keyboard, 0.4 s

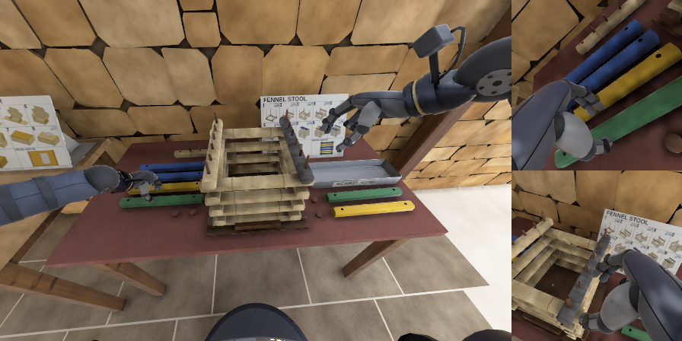R 179 221 332, -51 86 -6, -13 -2 99, 57, tips 15 10 125, 24 83 125, 7 83 125, -10 40 66, -21 39 59. L -383 515 393, 0 100 0, 8 0 -100, 42, tips 15 -18 125, 24 -75 126, 6 -75 126, -10 -40 64, -22 -39 59. Base. Head -1 45. Camera 568, 0 71 71, 100 0 0

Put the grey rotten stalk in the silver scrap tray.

R> a7 f3 w15 i3 q10 l3 L> r97 x1 index -1 0 0 ring 0 0 1
